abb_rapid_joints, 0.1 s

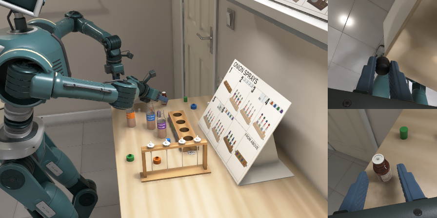R joints 71 -6 -103 75 -162 49 -101, 526 203 886, 67 47 -57, 57 -82 0, 46. L joints 96 72 -107 130 -96 80 -105, 335 274 933, 0 0 -100, 27 -96 0, 21. Torso joints 414. Base. Camera 301 -1313 1575, 14 89 -44, 98 -17 -4
T_ROB_R: MoveAbsJ [71.2,-5.6,-102.6,74.7,-162.0,48.6,-101.4], vmax, fine, tool0;
T_ROB_R: g_MoveTo 45.8;
T_ROB_L: MoveAbsJ [95.8,71.5,-107.1,130.5,-96.2,80.1,-105.4], vmax, fine, tool0;
T_ROB_L: g_MoveTo 20.6;
Set_torso [414.4];
Set_base [0.0,0.0,0.0];

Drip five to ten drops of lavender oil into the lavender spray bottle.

T_ROB_R: MoveAbsJ [70.4,-7.5,-103.0,69.4,-161.6,45.5,-102.2], vmax, fine, tool0;
T_ROB_L: g_MoveTo 0.3;
Set_base [0.0,0.2,0.0];
